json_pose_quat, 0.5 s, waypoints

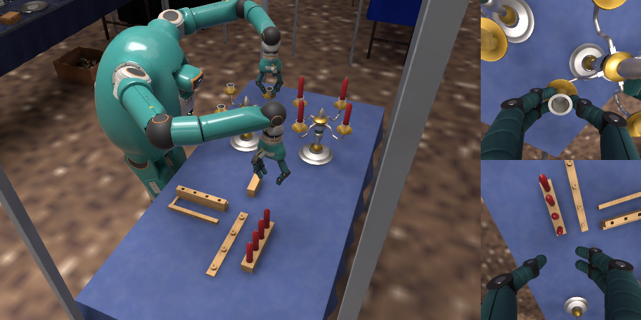R 498 -412 1011, 0 0 -100, -87 49 0, 43, tips 0 -31 145, 12 30 147, -12 30 146. L 444 136 983, 0 -2 -100, -96 -28 1, 19, tips 0 20 145, 12 -16 146, -12 -17 145. Base. Camera 550 -1329 1883, -12 74 -66, 99 14 -2
{"right": {"position": [0.498, -0.412, 1.011], "rotation": [0.001, -0.504, 0.864, -0.001], "gripper": 0.043, "thumb": [0.000, -0.031, 0.145], "index": [0.012, 0.030, 0.147], "middle": [-0.012, 0.030, 0.146]}, "left": {"position": [0.444, 0.136, 0.983], "rotation": [0.009, 0.798, -0.602, 0.007], "gripper": 0.019, "thumb": [0.000, 0.020, 0.145], "index": [0.012, -0.016, 0.146], "middle": [-0.012, -0.017, 0.145]}, "base": [0.000, 0.000, 0.000]}

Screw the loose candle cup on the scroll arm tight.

{"right": {"gripper": 0.044, "thumb": [0.000, -0.030, 0.145], "index": [0.012, 0.031, 0.147]}, "left": {"position": [0.443, 0.138, 0.984], "rotation": [0.010, 0.723, -0.691, 0.007], "gripper": 0.004, "thumb": [0.000, -0.008, 0.130], "index": [0.012, 0.007, 0.136], "middle": [-0.012, 0.005, 0.136]}}
